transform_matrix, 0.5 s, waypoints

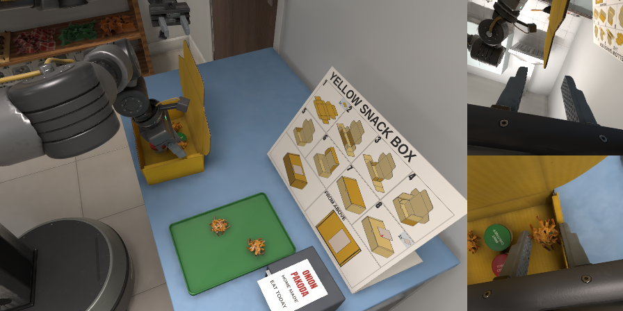R 579 -93 897, 37 0 -93, 0 -100 0, 38. L 651 175 1062, 1 -100 0, 100 1 -9, 45. Base. Camera 543 -664 1528, 20 61 -77, 95 -31 0
right matrix: 0.928 -0.003 0.373 0.579 -0.003 -1.000 -0.001 -0.093 0.373 0.000 -0.928 0.897; gripper: 0.038
left matrix: -0.088 0.996 0.007 0.651 -0.003 0.006 -1.000 0.175 -0.996 -0.088 0.002 1.062; gripper: 0.045
base: 0.000 0.000 0.000

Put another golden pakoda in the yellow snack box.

right matrix: 0.927 -0.001 0.374 0.583 -0.001 -1.000 0.001 -0.063 0.374 -0.001 -0.927 0.823; gripper: 0.036
left matrix: -0.089 0.996 0.007 0.651 -0.002 0.006 -1.000 0.175 -0.996 -0.089 0.001 1.062
